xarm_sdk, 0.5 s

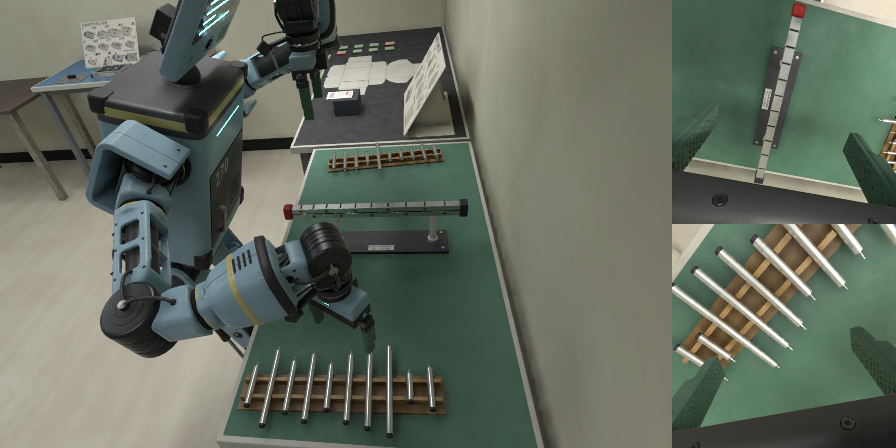R 449 -454 155, 2 4 -100, -85 52 1, 110. L 365 -35 427, 0 0 -100, 0 100 0, 110. Base. Camera 581 -953 808, -17 77 -61, 98 12 -12
right.set_servo_cartesian([449.3, -453.7, 155.1, 179.4, 2.7, -121.6])
right.set_gripper_position(850)
left.set_servo_cartesian([365.0, -34.5, 426.6, 180.0, 0.0, -179.9])
left.set_gripper_position(850)
base.move(0.0, 0.0, 0.0)

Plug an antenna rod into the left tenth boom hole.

right.set_servo_cartesian([453.2, -449.4, 151.9, 179.5, 2.3, -119.8])
left.set_servo_cartesian([364.8, -34.7, 426.5, 180.0, 0.0, -179.9])
